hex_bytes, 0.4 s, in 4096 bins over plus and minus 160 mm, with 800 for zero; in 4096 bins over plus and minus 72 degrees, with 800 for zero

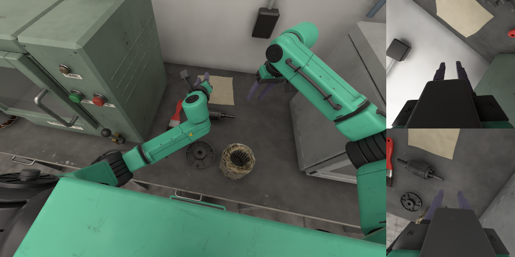R 234 448 391, -9 99 8, 99 8 12, 36. L 39 439 485, 14 34 93, -79 61 -10, 27. Camera 620, 0 87 49, 100 0 0

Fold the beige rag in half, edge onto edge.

97E7A37F486787A676B2077D7ED89D5BC87C575BAF
